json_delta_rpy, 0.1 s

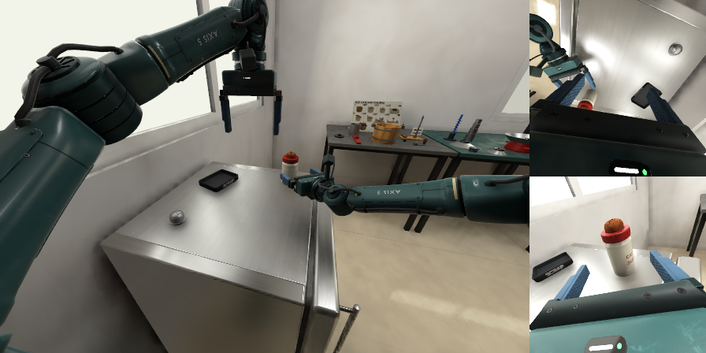R 682 5 924, 86 49 -14, 50 -87 0, 108. L 540 130 1110, 0 0 -100, 0 100 0, 110. Base. Camera 119 17 1210, 87 17 -47, 19 -98 0

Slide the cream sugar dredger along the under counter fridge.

{"right": {"position": {"x": 7.3, "y": 3.7, "z": -2.8}, "grip": 0.76}}
